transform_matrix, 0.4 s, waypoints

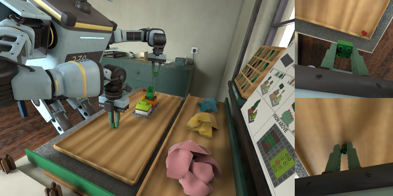R 419 -196 26, 0 0 -100, 100 3 0, 15. L 427 286 153, 0 0 -100, -100 -4 0, 31. Base. Camera 721 -639 373, -32 86 -39, 93 37 7
right matrix: -0.031 1.000 -0.004 0.419 1.000 0.031 0.004 -0.196 0.004 -0.004 -1.000 0.026; gripper: 0.015
left matrix: 0.040 -0.999 0.000 0.427 -0.999 -0.040 -0.004 0.286 0.004 0.000 -1.000 0.153; gripper: 0.031
base: 0.000 0.000 0.000

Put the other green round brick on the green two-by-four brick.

right matrix: -0.031 1.000 -0.004 0.418 1.000 0.031 0.004 -0.194 0.004 -0.004 -1.000 0.041; gripper: 0.000
left gripper: 0.000
